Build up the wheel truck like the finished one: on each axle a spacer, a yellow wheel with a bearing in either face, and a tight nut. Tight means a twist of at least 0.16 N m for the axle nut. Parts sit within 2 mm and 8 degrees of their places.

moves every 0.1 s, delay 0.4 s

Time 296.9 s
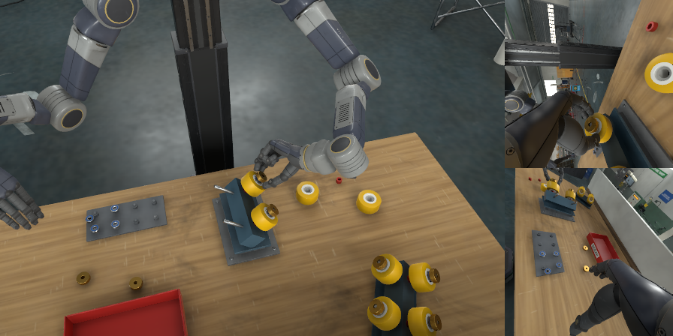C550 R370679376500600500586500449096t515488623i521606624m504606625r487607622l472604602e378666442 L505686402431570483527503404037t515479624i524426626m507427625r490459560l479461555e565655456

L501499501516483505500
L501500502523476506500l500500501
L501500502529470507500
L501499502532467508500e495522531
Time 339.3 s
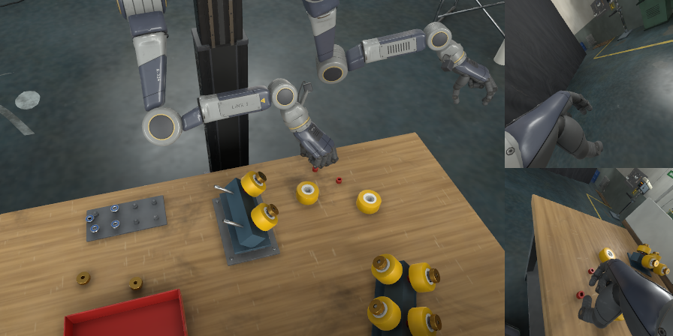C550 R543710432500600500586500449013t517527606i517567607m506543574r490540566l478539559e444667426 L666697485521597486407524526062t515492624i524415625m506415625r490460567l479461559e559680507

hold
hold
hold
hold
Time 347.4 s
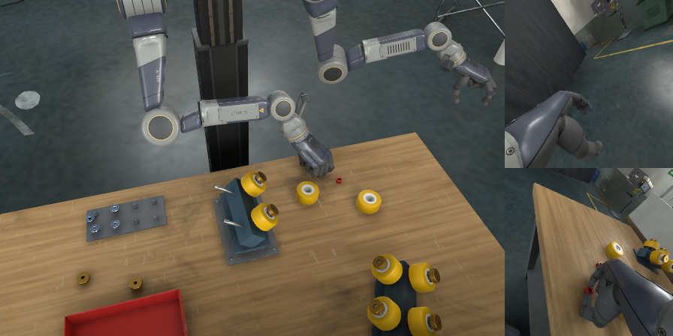C550 R543718432500600500586500449005t518531607i518560609m506543574r490540566l479539559e442669429 L666697485521597486407524526062t515492624i524415625m506415625r490460567l479461559e559680507

Rt500504499m500500497r500500497l501501497
Rt500503499m500500497r500500497
Rm500500497l500500498
Rm500500497r500500497l500500498
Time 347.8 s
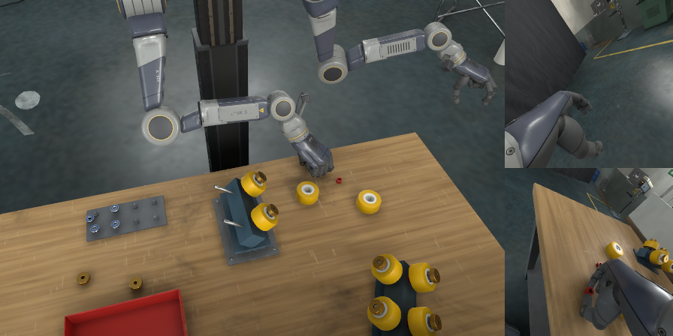C550 R543718432500600500586500449004t518532606i518559607m506544572r490540564l479539558e442669429 L666697485521597486407524526062t515492624i524415625m506415625r490460567l479461559e559680507

hold
Rm500501498r499501498l500501498
R499495501
R499491501
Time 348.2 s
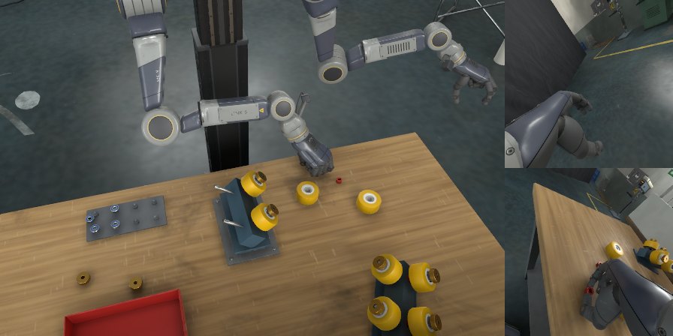C550 R543718432500600500586500449003t518533606i519559608m506544568r491540561l479540555e442669429 L666697485521597486407524526062t515492624i524415625m506415625r490460567l479461559e559680507

R499489501m500500499r500501499e503495494
R498489501
R498488501
R499487500
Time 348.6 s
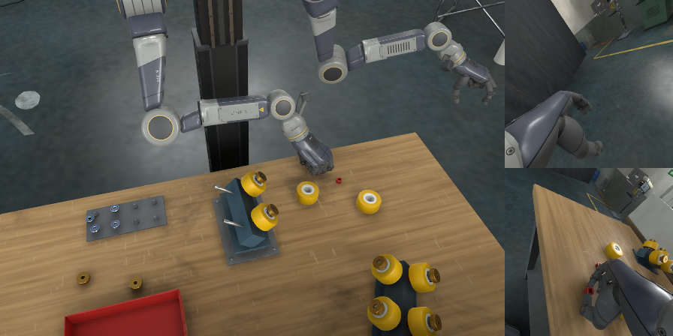C550 R543716432500600500586500449004t518533606i519559608m506545565r490541558l479541553e443669428 L666697485521597486407524526062t515492624i524415625m506415625r490460567l479461559e559680507

R499484500
R497482501
R495478499
R493473497
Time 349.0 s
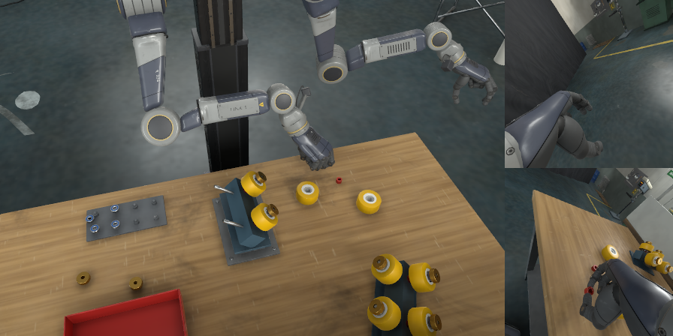C550 R542711432500600500586500449004t518533606i519559608m506544565r490541558l479541552e443667426 L666697485521597486407524526062t515492624i524415625m506415625r490460567l479461559e559680507

R492469496e501490489
R489467496
R484465492501503499500
R479464489503506498500
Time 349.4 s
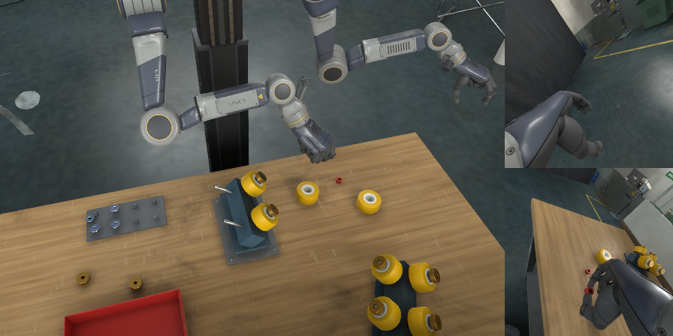C550 R541703432500600500586500449004t518533606i519559608m506544565r490541558l479541552e443666425 L666697485521597486407524526062t515492624i524415625m506415625r490460567l479461559e559680507

R472466487505510497500e484497495
R468471486506513496500
R467475485507514496500
R467479484507515496500
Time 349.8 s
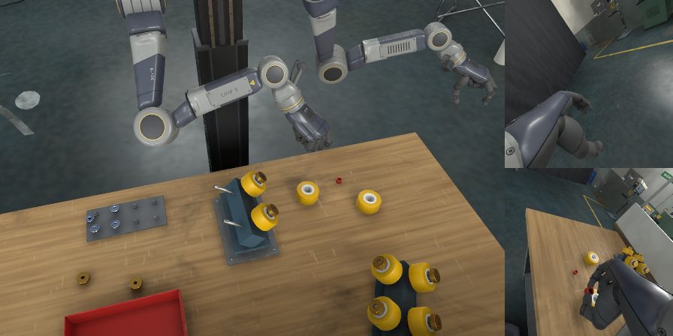C550 R534686428502600502584499445004t518533606i519559608m506544565r490541558l479541552e440663420 L666697485521597486407524526062t515492624i524415625m506415625r490460567l479461559e559680507

R467483484507515496500
R467486485507515496500e479507511
R468490486507515495500
R470493485507515495500
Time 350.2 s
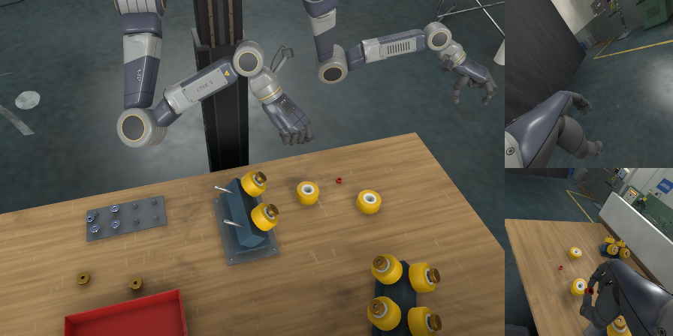C550 R521674421510599510570500429004t518533606i519559608m506544565r490541558l479541552e431664422 L666697485521597486407524526062t515492624i524415625m506415625r490460567l479461559e559680507

R471495485507515496500
R470496486507515496500e485507515
R471497487507514495500
R472498487507514495500
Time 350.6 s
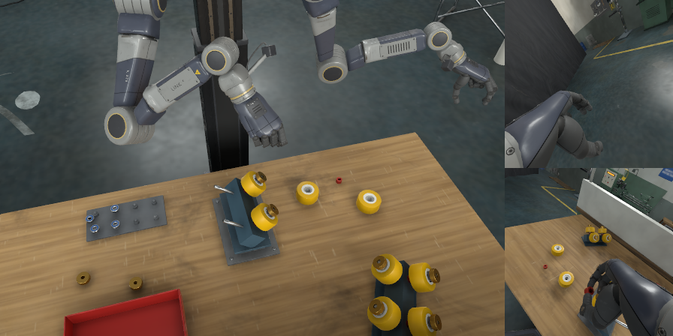C550 R509670416520597517554503416004t518533606i519559608m506544565r490541558l479541552e423667427 L666697485521597486407524526062t515492624i524415625m506415625r490460567l479461559e559680507

R473500487507515496500
R472501487507515496500
R472503488507515495500
R474504488507515495500
